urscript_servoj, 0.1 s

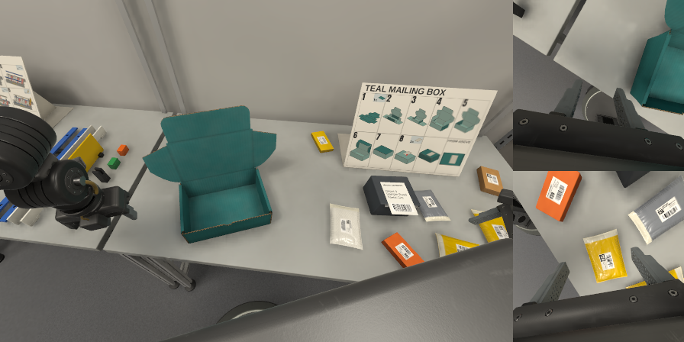R joints 85 117 -102 111 -68 7 -151, 180 -626 107, 13 18 -98, 81 -58 0, 97. L joints 110 36 -118 136 -69 -12 7, 427 245 171, 20 0 -98, 1 -100 0, 50. Torso joints 812. Head -14 52. Camera 123 -19 651, 60 -15 -79, -24 -97 0
servoj([1.4782, 2.0369, -1.7740, 1.9294, -1.1835, 0.1306, -2.6366]) # right
rq_move(31) # right
servoj([1.9139, 0.6242, -2.0661, 2.3763, -1.1989, -0.2115, 0.1255]) # left
rq_move(139) # left
set_torso([0.812])
set_head([-0.2461, 0.9093])

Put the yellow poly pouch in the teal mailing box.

servoj([1.3880, 2.0351, -1.7387, 1.8270, -1.1540, 0.1917, -2.7811]) # right
servoj([1.9204, 0.6260, -2.0640, 2.3767, -1.2000, -0.2048, 0.1246]) # left
set_torso([0.810])
set_head([-0.2473, 0.9088])
